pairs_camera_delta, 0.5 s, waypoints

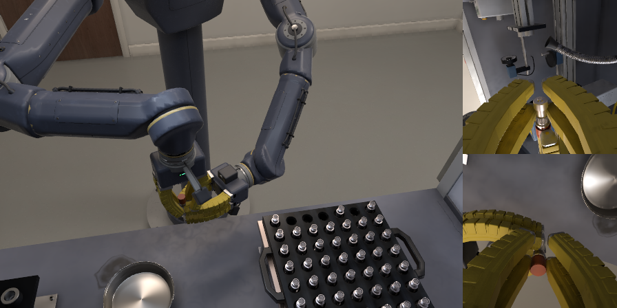R -98 108 765, 0 71 71, -90 30 -30, 12. L -109 126 800, -80 43 -41, 59 57 -57, 7. Camera 806, 0 -70 -71

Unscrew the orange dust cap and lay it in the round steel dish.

R: position x=+9 y=-11 z=+8 rotation rx=+0.2 ry=-41.4 rz=-42.1 grip=-12 | L: position x=+1 y=+1 z=+0 rotation rx=+0.2 ry=-0.1 rz=-0.1 grip=-7
